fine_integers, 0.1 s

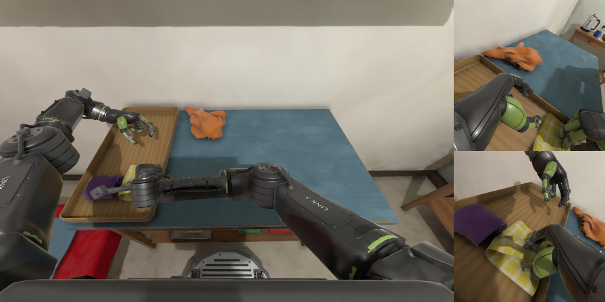R 375 298 786, 3 33 -94, 97 24 11, 23, tips 15 28 124, 24 66 125, 6 66 125, -10 41 66, -21 39 59. L 532 320 865, -57 -53 -63, -75 65 13, 50, tips 15 -15 124, 24 -79 125, 7 -79 125, -10 -40 66, -21 -39 60. Base. Head 0 51. Camera 99 4 1329, 62 0 -78, 0 -100 0
37496,29777,78607,-17893,-23211,-4163,2330,1453,2772,12427,2375,6572,12521,634,6632,12534,-994,4074,6593,-2109,3887,5939,53173,32036,86481,10055,-20337,3067,4955,1521,-1469,12439,2368,-7912,12529,652,-7936,12529,-971,-4008,6625,-2082,-3899,5964,0,0,0,17,8986

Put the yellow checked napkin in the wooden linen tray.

37385,29794,78574,-17988,-23046,-4228,2399,1463,2708,12431,2374,6620,12526,632,6669,12533,-996,4079,6600,-2127,3924,5906,53204,32024,86471,10058,-20334,3061,4953,1533,-1440,12441,2365,-7918,12529,648,-7890,12561,-979,-3988,6607,-2131,-3874,5922,0,21,0,17,8968
